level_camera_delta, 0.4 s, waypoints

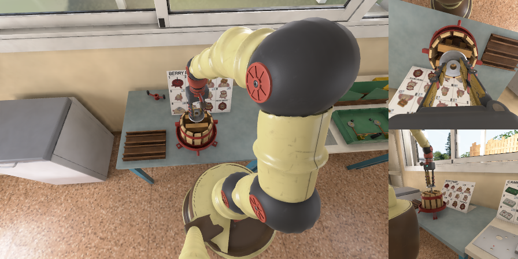R 14 671 458, 0 100 0, -95 0 -33, 36. Base. Camera 1706, 0 88 47, 100 0 0

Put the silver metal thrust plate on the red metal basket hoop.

R501509500500500500464 B500500500
